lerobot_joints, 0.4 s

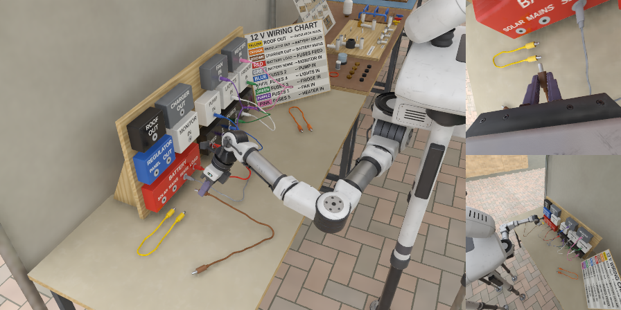R joints -83 79 80 107 123 84 160, 753 309 102, 42 28 -86, 5 -96 -28, 16. Torso joints 658. Base. Camera 145 1166 1051, 39 -69 -61, -88 -46 -4
{"j1.pos": -82.9, "j2.pos": 78.6, "j3.pos": 80.4, "j4.pos": 106.7, "j5.pos": 123.0, "j6.pos": 84.3, "j7.pos": 160.3, "grip.pos": 14, "t1.pos": 658.0, "forward.pos": 0.0, "left.pos": 0.0, "turn_left.pos": 0.0}

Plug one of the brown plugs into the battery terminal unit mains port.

{"j1.pos": -76.4, "j2.pos": 77.7, "j3.pos": 82.9, "j4.pos": 99.0, "j5.pos": 126.0, "j6.pos": 80.6, "j7.pos": 162.3, "grip.pos": 0, "t1.pos": 655.2, "forward.pos": 0.0, "left.pos": 0.0, "turn_left.pos": 0.0}
